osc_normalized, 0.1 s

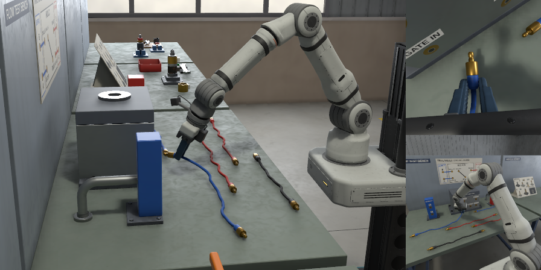R 661 144 60, 38 -19 -91, -45 -89 0, 15. Camera 784 1684 630, -12 -94 -31, -99 12 1

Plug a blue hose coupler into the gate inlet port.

[-0.003, 0.015, 0.007, -0.001, 0.000, 0.106, 1.00]
